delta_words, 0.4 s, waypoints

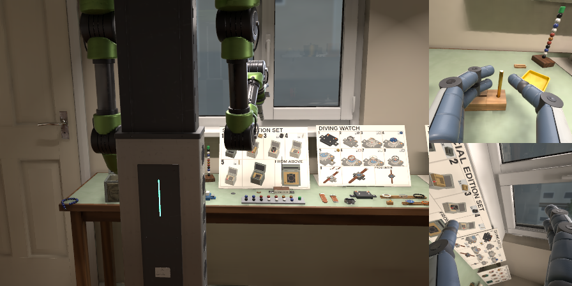R 210 245 1959, 26 36 90, 10 -93 35, 126, tips 0 -75 146, 12 74 147, -12 74 147. L -224 589 1963, 13 15 98, 99 4 -13, 22, tips 0 20 146, 12 -18 147, -12 -19 146. Base. Camera 656, 0 21 98, 100 2 0

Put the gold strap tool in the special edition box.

R near 1 tipaway 0i500500500m500500500 L right 1 down 5 away 4 tipaway 0 close 5t500496499i500504500m500504500 B501500500
